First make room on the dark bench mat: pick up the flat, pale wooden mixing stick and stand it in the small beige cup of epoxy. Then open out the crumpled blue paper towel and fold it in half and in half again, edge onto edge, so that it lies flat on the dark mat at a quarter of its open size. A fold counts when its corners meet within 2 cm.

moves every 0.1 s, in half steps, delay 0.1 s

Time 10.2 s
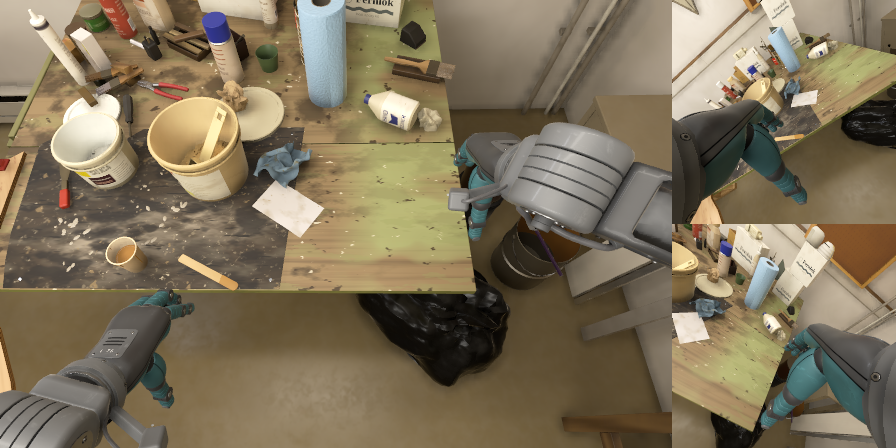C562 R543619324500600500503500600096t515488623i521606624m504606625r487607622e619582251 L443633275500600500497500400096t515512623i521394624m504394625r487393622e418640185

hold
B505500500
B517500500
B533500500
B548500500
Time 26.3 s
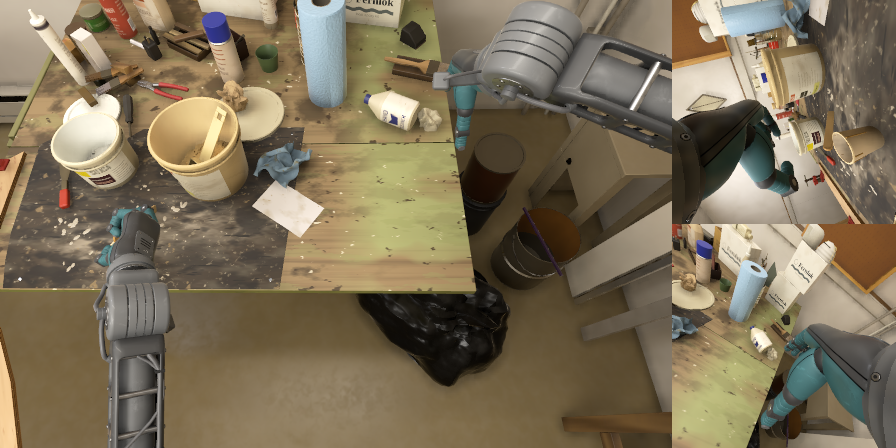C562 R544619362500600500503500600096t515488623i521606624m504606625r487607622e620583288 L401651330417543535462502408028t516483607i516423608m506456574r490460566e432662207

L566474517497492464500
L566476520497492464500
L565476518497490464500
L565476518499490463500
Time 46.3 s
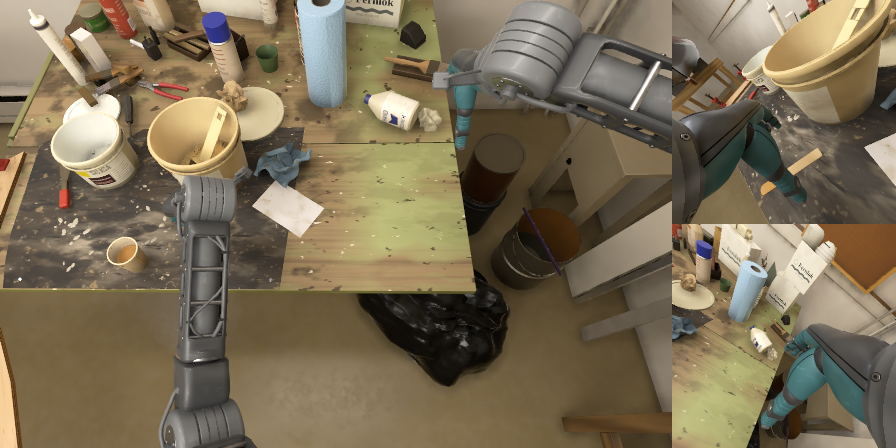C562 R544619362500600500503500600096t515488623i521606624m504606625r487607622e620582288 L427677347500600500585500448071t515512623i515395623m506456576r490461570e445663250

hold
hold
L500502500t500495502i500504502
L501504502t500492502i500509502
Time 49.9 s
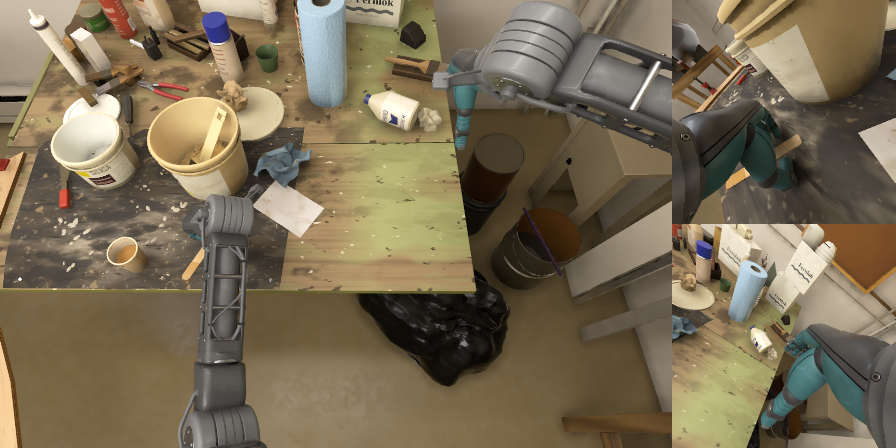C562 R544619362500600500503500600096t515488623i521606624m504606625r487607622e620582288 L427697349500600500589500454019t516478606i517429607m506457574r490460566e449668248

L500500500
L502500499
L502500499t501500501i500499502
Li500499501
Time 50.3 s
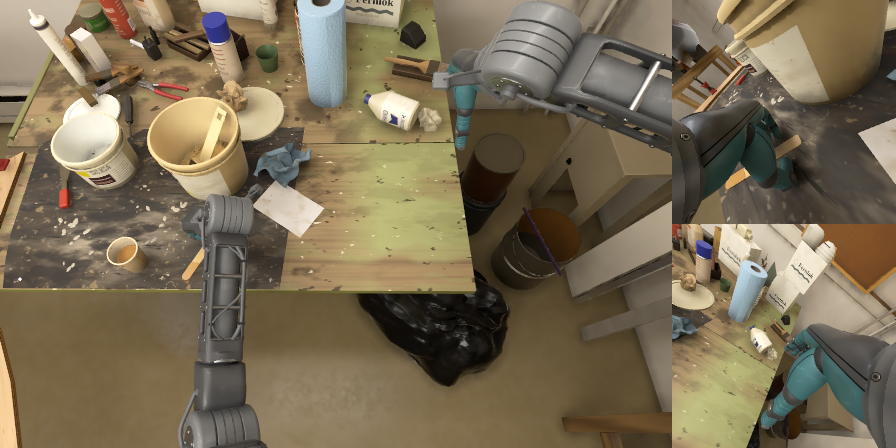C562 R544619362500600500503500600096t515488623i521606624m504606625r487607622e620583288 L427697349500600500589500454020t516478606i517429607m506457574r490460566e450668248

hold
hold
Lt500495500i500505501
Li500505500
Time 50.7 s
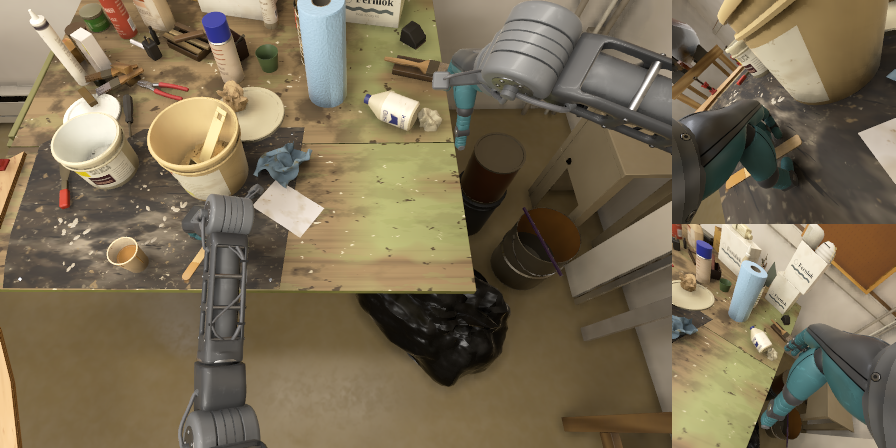C562 R544619362500600500503500600096t515488623i521606624m504606625r487607622e620583288 L427697349500600500589500454020t517478607i517429608m506457574r490460566e450668248

hold
Lt500498500i500505500
hold
Lt500498499i500505500
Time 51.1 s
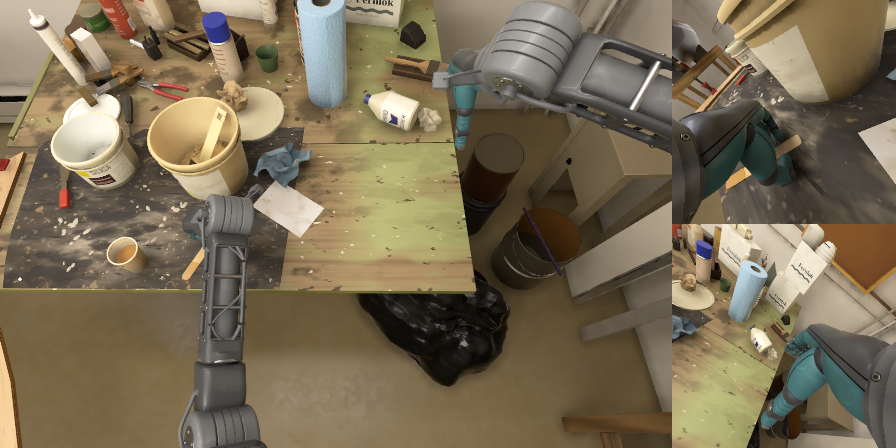C562 R544619362500600500503500600096t515488623i521606624m504606625r487607622e620582288 L427697349500600500589500454012t517473607i517435608m506457574r490460566e450668248

Lt501497499i501505500
L502504499i501505500
Lt500497500i500505500
Lt500497501i500504501
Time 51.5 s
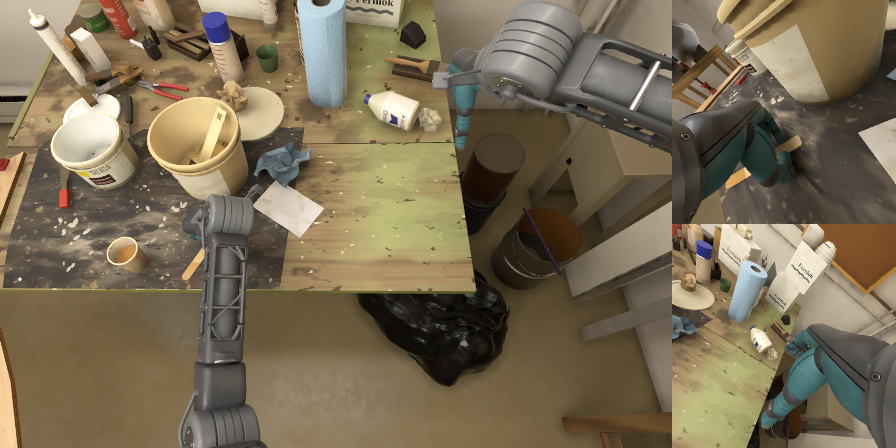C562 R544619362500600500503500600096t515488623i521606624m504606625r487607622e620582288 L427697349500600500589500454006t518470606i518440607m506457574r490460566e450668248

L502502499t500499500i500501500
Lt500497498i500503498m500500497r500500497
Lt500496497i501504497
Lt500495498i501506498m500500497r500500497
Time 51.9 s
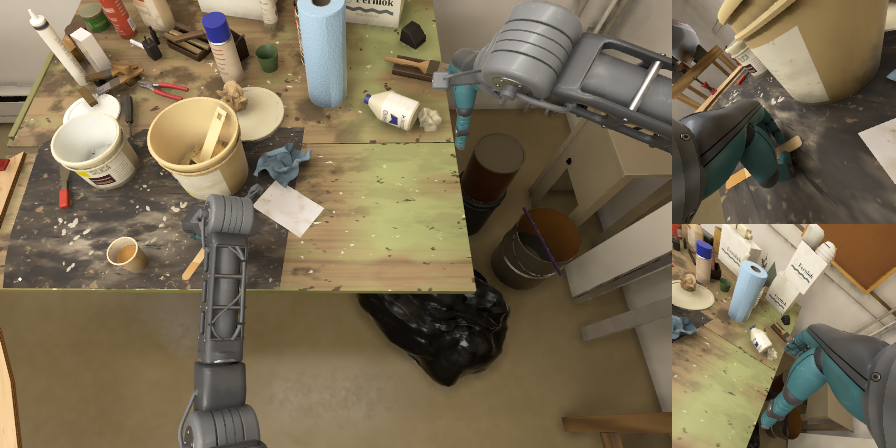C562 R544619362500600500503500600096t515488623i521606624m504606625r487607622e620583288 L427697349500600500589500454005t518469607i518440608m506457572r490460565e450668248

Li501506498m500500497r500500497
Lm500500497
Lm500500497r500500497
hold
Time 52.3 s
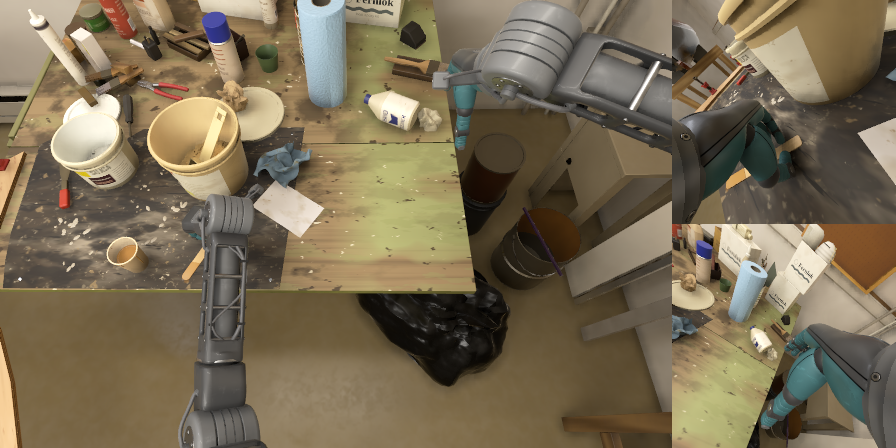C562 R544619362500600500503500600096t515488623i521606624m504606625r487607622e620582288 L427697349500600500589500454005t518469607i518440608m506457568r490460561e450668248

Lm500500497r500499497
hold
L500498500m500500497r500499498
L500496500
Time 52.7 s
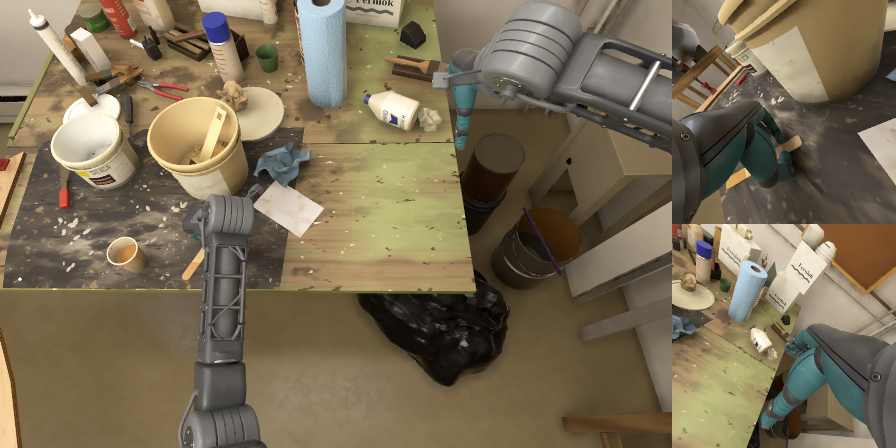C562 R544619362500600500503500600096t515488623i521606624m504606625r487607622e620582288 L427697349500600500589500454005t518469607i518440608m506457566r490459558e450668248

L500488500m500499498r500499498
L499478498502500499500
L497458500509500495500
L494438499517498492500
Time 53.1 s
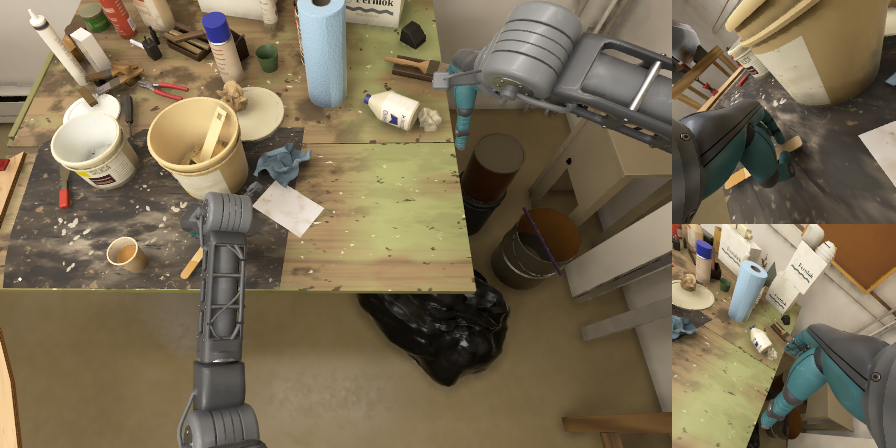C562 R544619362500600500503500600096t515488623i521606624m504606625r487607622e620582288 L427692349501600502589500454005t518469607i518440608m506456563r490458556e449668248

L489422499524498489500
L483414498529498485500
L478412497532498483500
L472416497535498483500
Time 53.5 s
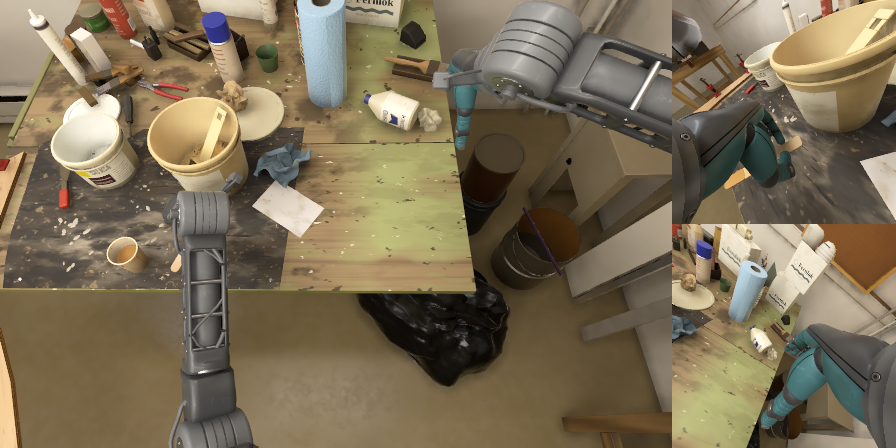C562 R544619362500600500503500600096t515488623i521606624m504606625r487607622e620582288 L426678349509598518589500455005t518469607i518440608m506456563r490458556e447668246

L468424497535500483500
L462430497535500483500
L455434497535498483500
L449442497535498483500e495502486
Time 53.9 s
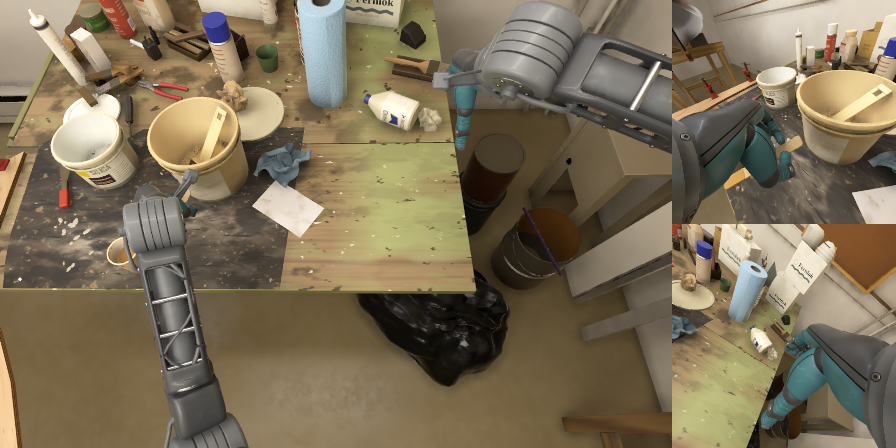C562 R544619362500600500503500600096t515488623i521606624m504606625r487607622e620583288 L419662350520589540589500455005t518469607i518440608m506456563r490458556e446668243

L444454496535498483500
L436464496533498484500
L431472496533498484500
L429476497535498486500
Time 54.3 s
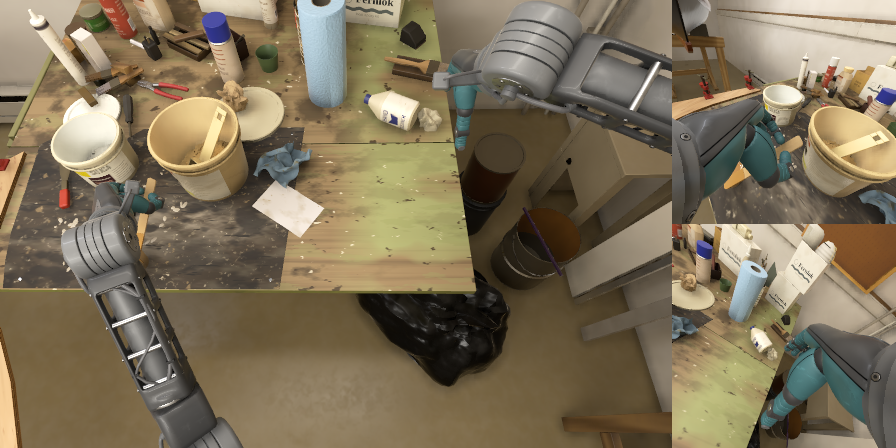C562 R544619362500600500503500600096t515488623i521606624m504606625r487607622e620583288 L406652350531572562590499456005t518469607i518440608m506456563r490458556e446669241

L436480496530498487500
L450486498523498490500
L469490499515500493500
L486496501
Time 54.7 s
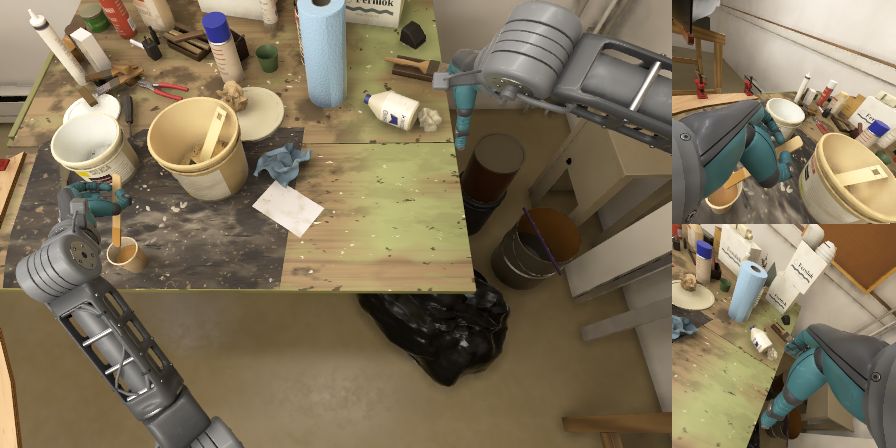C562 R544619362500600500503500600096t515488623i521606624m504606625r487607622e620583288 L396648350535559573590500457005t518469607i518440608m506456563r490458556e446669241

hold
L500500500
hold
L500502500t500494496i501508496r500499501
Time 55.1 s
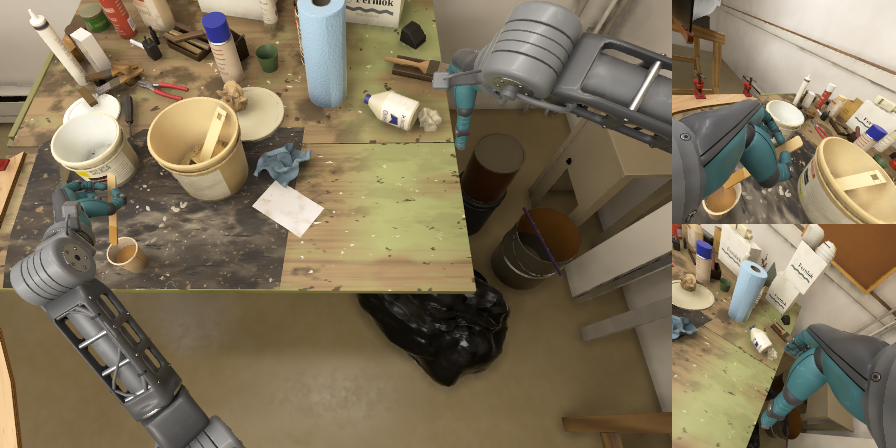C562 R544619362500600500503500600096t515488623i521606624m504606625r487607622e620583288 L395648350536558574590500457005t518469607i518440608m506456563r490458556e446669242

L502510499506500498500t501487493i503514492m500500501r500500502
L501522494511500494500t502480488i505520487r500500501
L500538490512500493500t502479487i504521485
L497546487514498495500t502478486i503522485m500500499r500500499
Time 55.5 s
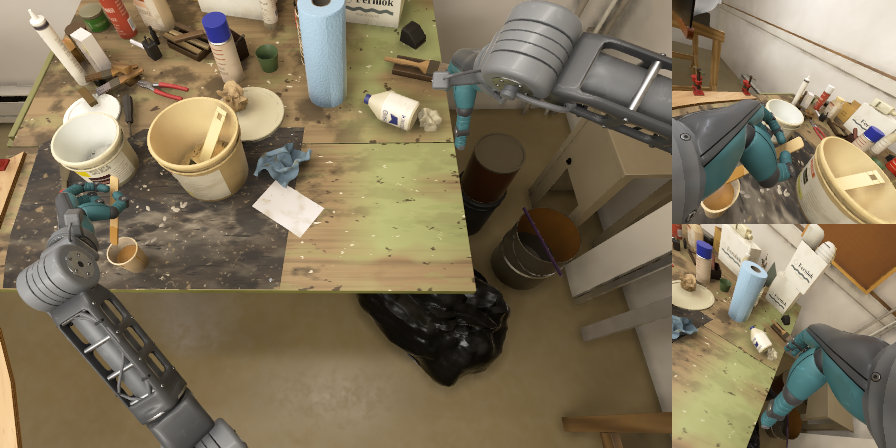C562 R544619362500600500503500600096t515488623i521606624m504606625r487607622e620583288 L395650350537553576590499457005t518469607i519441608m506456564r490458557e448671241

L496550488r500499499
L496548488t502477485i504521486
L494546489
L494546489
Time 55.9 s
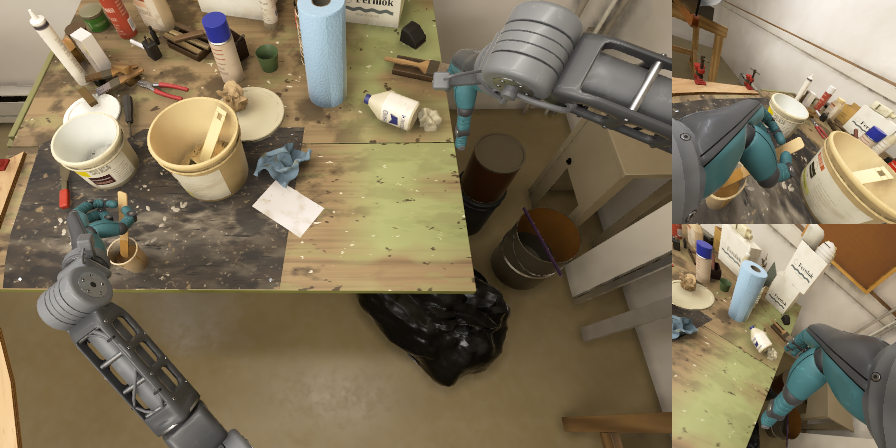C562 R544619362500600500503500600096t515488623i521606624m504606625r487607622e620583288 L394661347537549579590500457005t518469609i519441608m506456563r490457556e453676236

L495540491
L497530492t502481488i503516490
L495520494t501493496i501506497
L498516494t500501500i500499500
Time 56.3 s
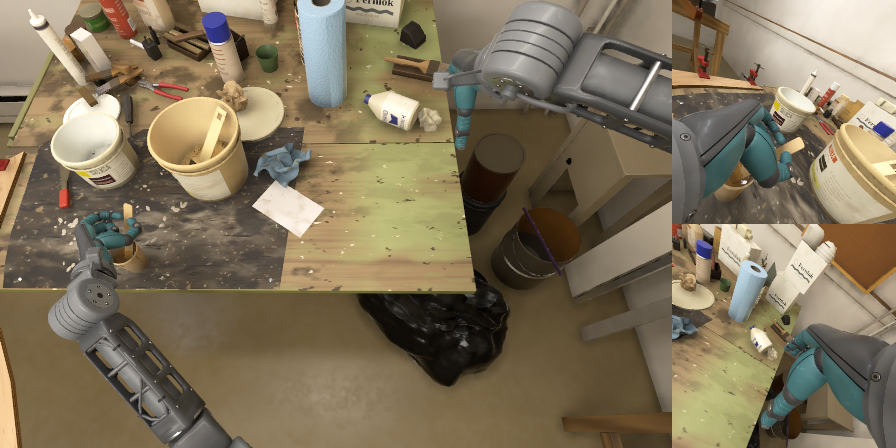C562 R544619362500600500503500600096t515488623i521606624m504606625r487607622e620583288 L393667346537549579590500457005t518469609i518442608m506456563r490457556e454677234

Lt500503500i500497500
Lt500506500i500494500
Lt499513499i498483499m500501505r500502504
Lt499510499m500500506r500501505
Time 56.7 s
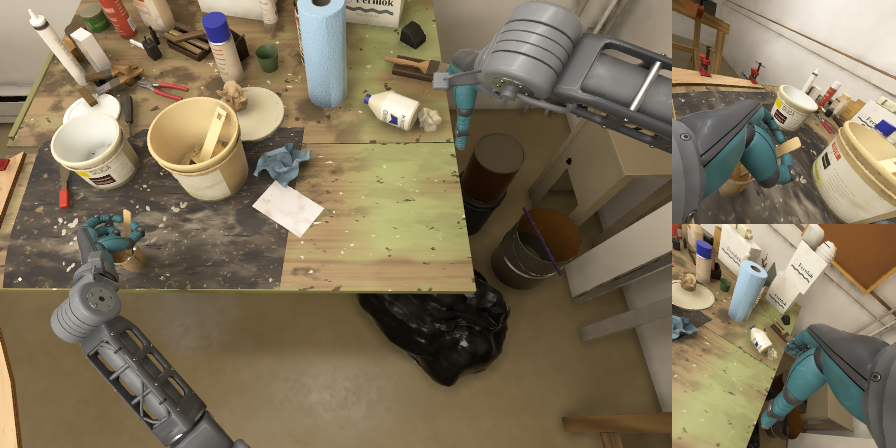C562 R544619362500600500503500600096t515488623i521606624m504606625r487607622e620583288 L393668345537549579590500457016t518476608i518434608m506456564r490457557e455678233

Lt499507500i498491500m500499507r500501505
Lt499501499m500500506r500501505
Lm500501505r500501504
Lr500501504
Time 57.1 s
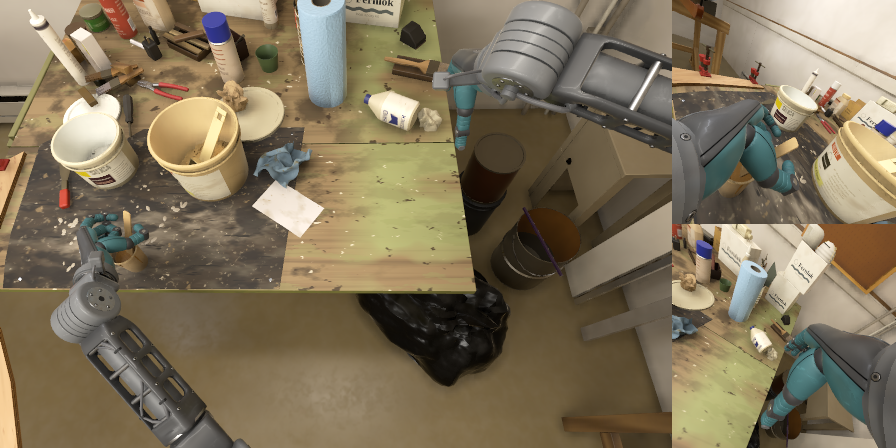C562 R544619362500600500503500600096t515488623i521606624m504606625r487607622e620583288 L393668345537549579590500457026t517482608i516425608m506456572r490459563e455678233

hold
hold
hold
L495494494
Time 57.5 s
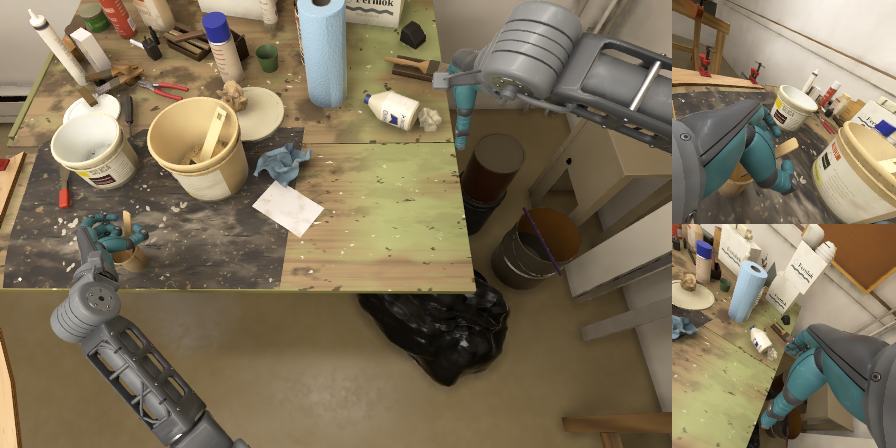C562 R544619362500600500503500600096t515488623i521606624m504606625r487607622e620583288 L393668345537549579590500457026t516482607i516425608m506457574r490459566e455678233

L492484486
L486470473
L485456464
L482440461500502500500
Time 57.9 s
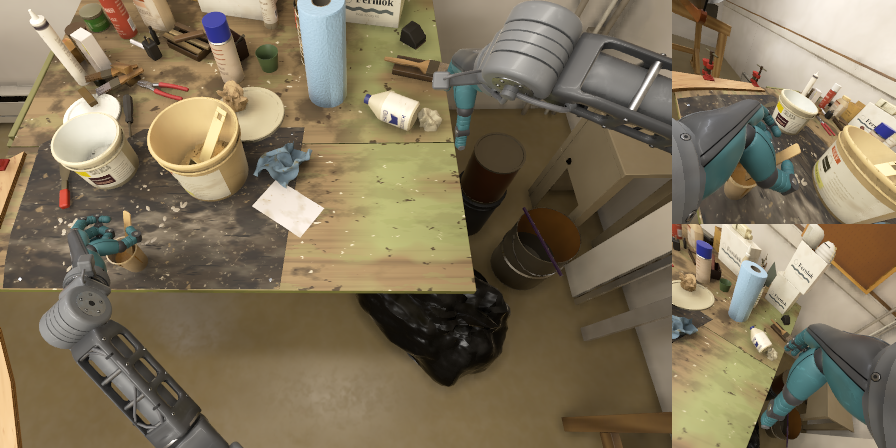C562 R544619362500600500503500600096t515488623i521606624m504606625r487607622e620583288 L392664341537549579590500457026t516482607i516425608m506457574r490459566e454677232

L485428461
L501430469495502504500
L523438477489504506500
L554456491481506512500
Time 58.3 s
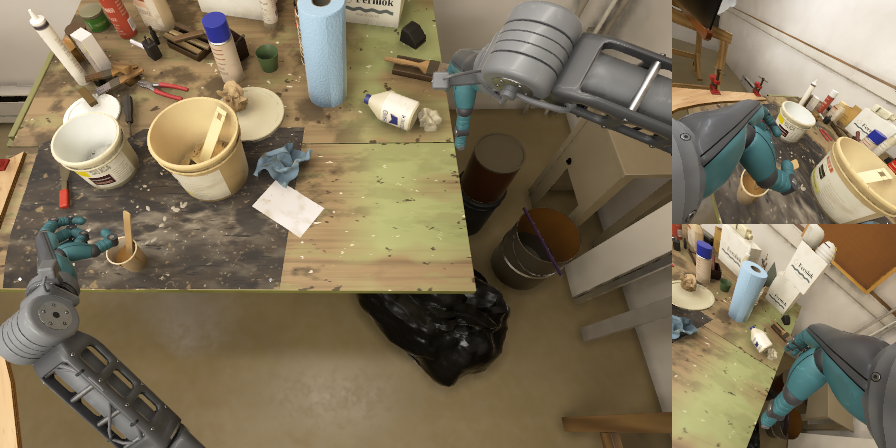C562 R544619362500600500503500600096t515488623i521606624m504606625r487607622e620583288 L390651334537551578590501456026t516482607i516425608m506457574r490459566e449675230

L576470499477508516500
L588480505474510518500
L588482505474510518500
L571486506478508514500
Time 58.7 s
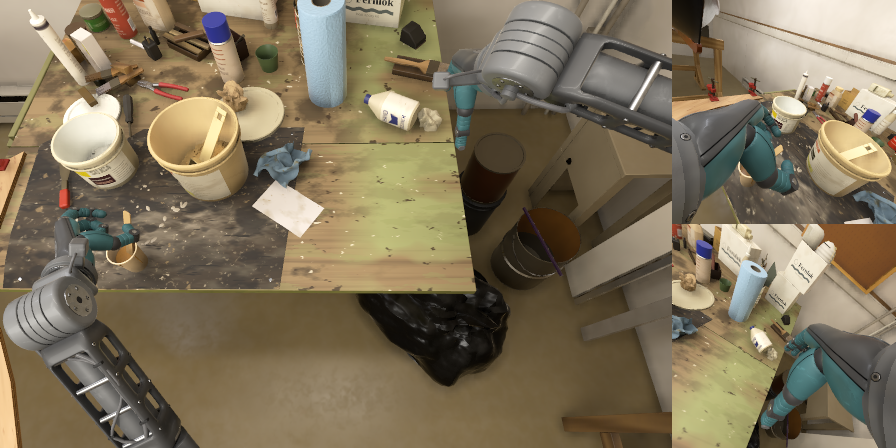C562 R544619362500600500503500600096t515488623i521606624m504606625r487607622e620583288 L405646333535566566587503451026t516482607i516425608m506457574r490459566e446673228

L548490503485506509500
L524496502491504505500
L510498500
hold
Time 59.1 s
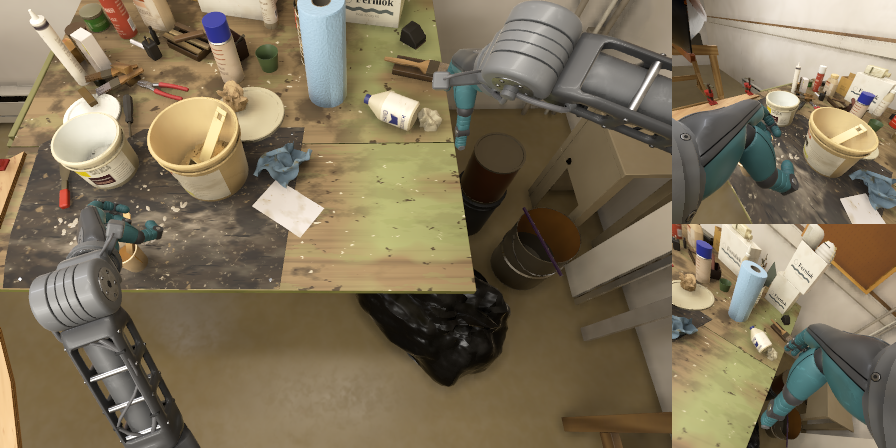C562 R544619362500600500503500600096t515488623i521606624m504606625r487607622e620583288 L414645334532575558585504448026t516482607i516425608m506457574r490459566e443671229

hold
hold
Lt500500501i500499502m500500501
Lt501505508i500492510m499499512
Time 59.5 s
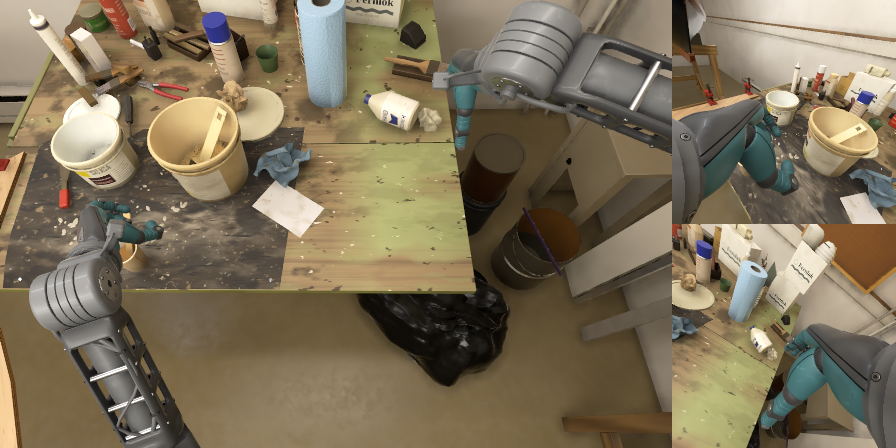C562 R544619362500600500503500600096t515488623i521606624m504606625r487607622e620583288 L414645334532575558585504448026t516482607i516425608m506457574r490459566e443671229

Lt503515515i502481516m499489532
Lt499524515i505475513m499460547
Lt499524508i505482506m501441537
Lt500515501i503490500m501456517
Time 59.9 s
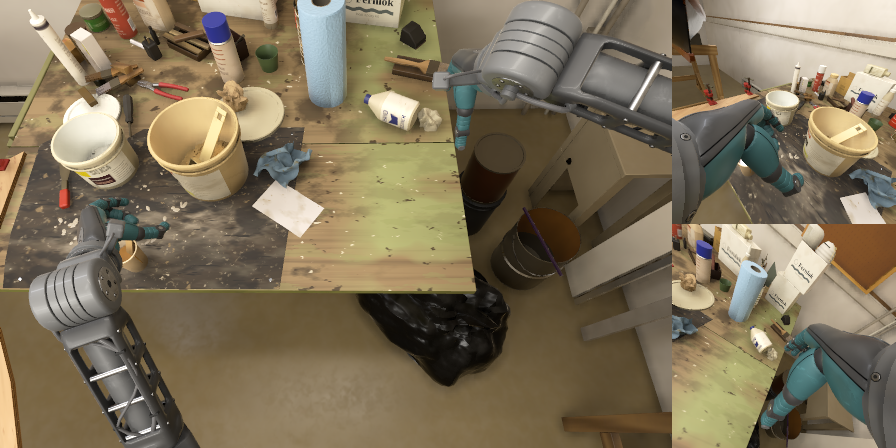C562 R544619362500600500503500600096t515488623i521606624m504606625r487607622e620583288 L414645334532575558585503448069t517501624i519400625m505434618r490459566e443671229

Lt499507499i503497500m501474502
Lt498503499m500489499
Li502499500
hold
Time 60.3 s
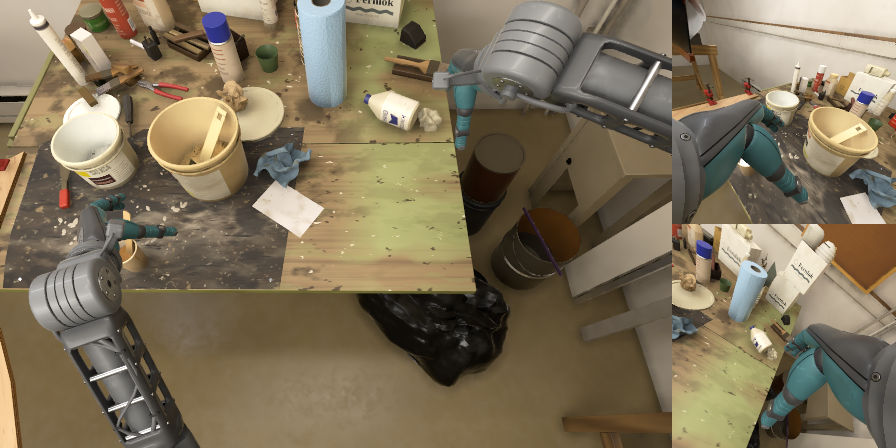C562 R544619362500600500503500600096t515488623i521606624m504606625r487607622e620583288 L414645334533574558585503448096t516512623i523395624m506395625r490459566e443671229

L508498504498500501500t500491501i501508501m500512500
L522498508495502506500i500508501
L544496517488504514500t500484501i500514500m500512500
L568496526482504519500t500487500i500512500m500512500e477476516
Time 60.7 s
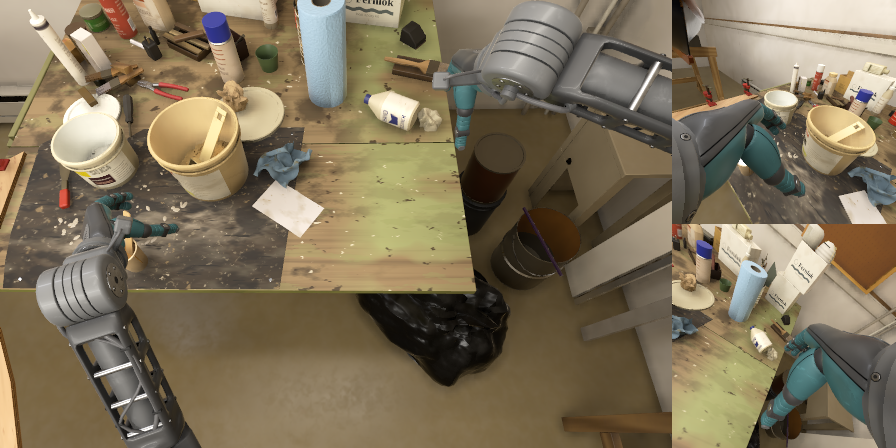C562 R544619362500600500503500600096t515488623i521606624m504606625r487607622e620583288 L416645334531577556585505447085t515504624i524402625m506405625r490459566e443671229

L584494533478504524500t500487500i500512500m500512500
L591496535475506527500t500486500i500513500m500512500
L591496538475506527500t500486500i500512500m500512500
L589500542476506524500t500489500i500512500m500512500
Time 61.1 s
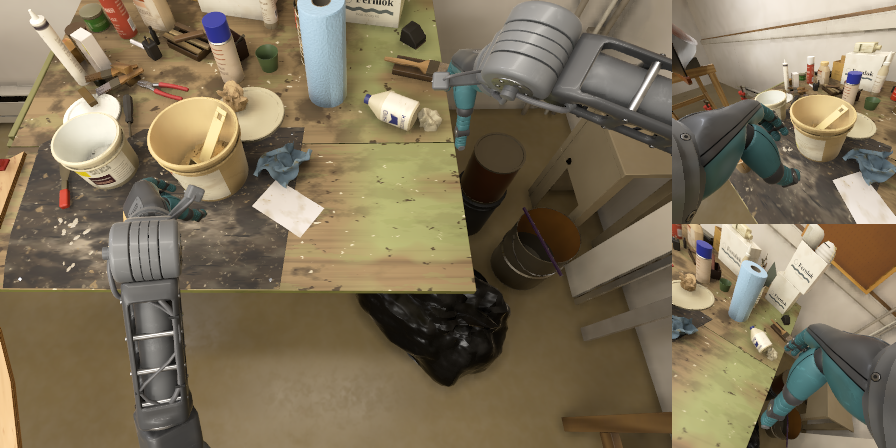C562 R544619362500600500503500600096t515488623i521606624m504606625r487607622e620583288 L433644340518589543582511443052t515487624i524419625m506419625r490459566e438665234

L585504553477506523500t500491500i500510500m500511500
L579506565479508522500t500494499i500504499m500504499r500500499
L576508575482508522500t500499500i500504500m500503500r500501500
L576510578482508522500t500497500m500502500
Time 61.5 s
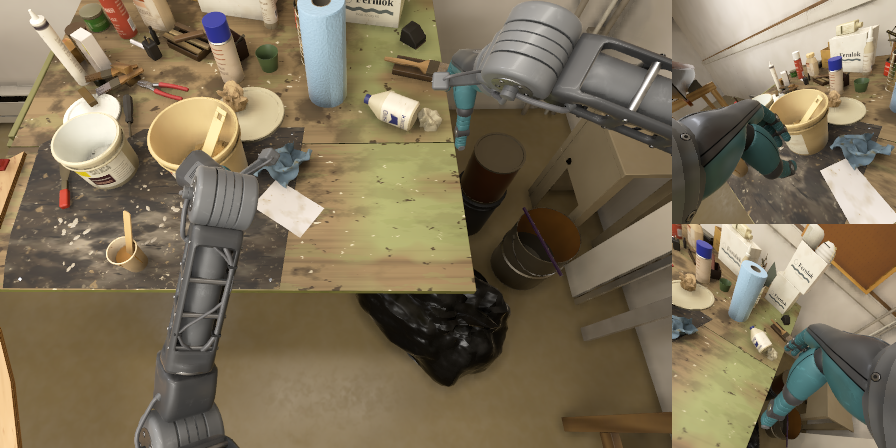C562 R544619362500600500503500600096t515488623i521606624m504606625r487607622e620583288 L448646350504596528577515438030t515476624i524430625m506430625r490459566e438657249

L571516579482508519500t501484496i499509498m500509497r500500498
L564520579484508518500t500495499i500503499m500503499r500499500
L551528582488508514500t500503501i500498501m500498501r500500501
L541536585493506508500
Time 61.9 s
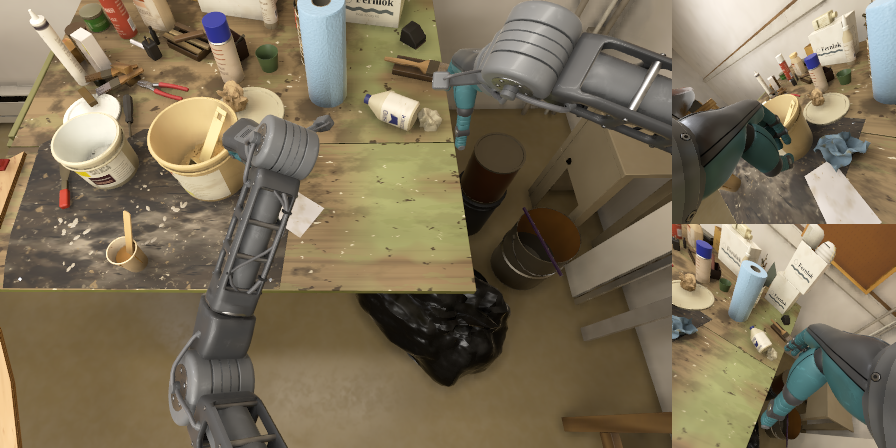C562 R544619362500600500503500600096t515488623i521606624m504606625r487607622e620582288 L462649366492598516572517432016t516467622i523436624m506436623r490460565e449652267

L532542587496504505500
L529546589498504504500
L526548586
L523548581498502501500
